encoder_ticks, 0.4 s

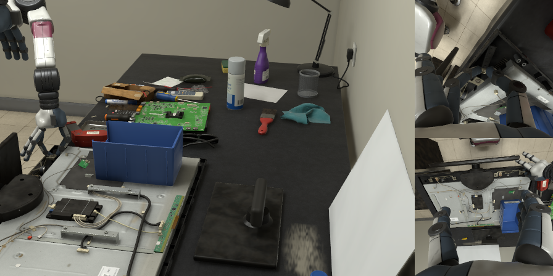R joints 169 11 56 83 -27 -90 -38, 490 -40 1207, 0 0 -100, 0 100 0, 126, tips 0 -75 145, 23 74 147, 0 74 147, -23 74 147. L joints 140 50 36 127 93 47 99, 478 224 826, 7 -16 -98, 84 54 -3, 7, tips 0 13 145, 23 -94 137, 0 -11 147, -23 -88 140. Torso joints 133. Camera 1206 -1347 1669, -14 89 -43, 99 16 2
3976,2169,2684,2991,1740,1022,1612,126,0,-75,145,23,74,147,0,74,147,-23,74,147,3641,2617,2462,3495,3109,2583,3169,7,0,13,145,23,-94,137,0,-11,147,-23,-88,140,133

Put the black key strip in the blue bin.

3976,2169,2684,2991,1740,1022,1612,126,0,-75,145,23,74,147,0,74,147,-23,74,147,3643,2611,2466,3496,3111,2584,3184,9,0,15,145,23,-94,137,0,-13,147,-23,-88,140,133
